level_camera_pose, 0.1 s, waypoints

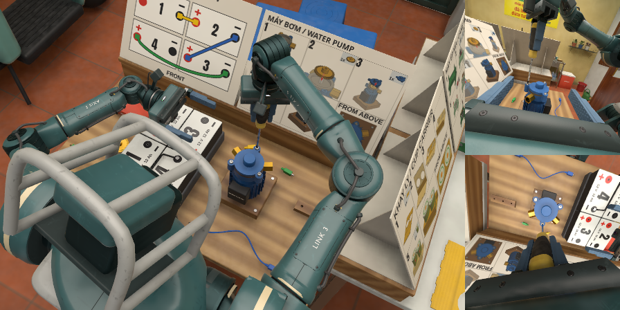R 98 851 635, 0 100 -1, -100 0 -1, 29. L -54 919 667, 88 0 -47, -47 0 -88, 110. Base. Camera 1163, 3 85 52, 100 -3 0
R524713409500600499400500499029 L487730417588500453453500412110 B500500500

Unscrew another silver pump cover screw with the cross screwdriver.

R525712409500600499400500498000 L487730416588500453453500412110
